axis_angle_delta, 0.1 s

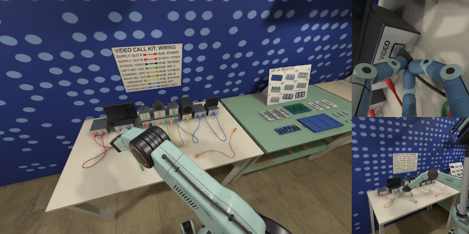R 675 398 41, 81 0 -59, -58 9 -81, 3, tips 0 -14 147, 6 3 142, -8 2 141. Base. Head -14 44. Camera 51 190 731, 70 -17 -69, -24 -97 0

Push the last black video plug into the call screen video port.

position: 0.4 0.0 -0.1; rotation: 0.00 -1.00 0.00 8.2; gripper: 0.0; thumb: 0.0 0.2 -0.1; index: -1.0 -0.3 -0.6; middle: 1.1 -0.2 -0.6
base: 0.0 0.0 0.0
